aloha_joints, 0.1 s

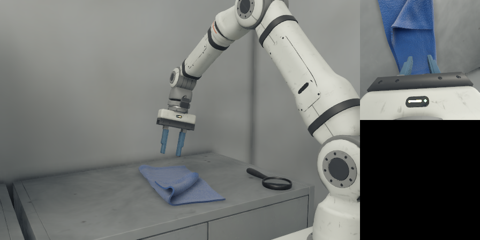R joints -2 34 89 17 62 8, 627 76 87, -8 25 -96, 26 94 23, 39. Torso joints 493. Camera -329 601 337, 86 -50 -14, -51 -86 -1
[-0.033, 0.594, 1.557, 0.294, 1.083, 0.136, 0.35, 0.493]

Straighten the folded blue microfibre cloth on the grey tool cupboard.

[-0.103, 0.537, 1.655, 0.238, 0.992, 0.373, 0.35, 0.493]
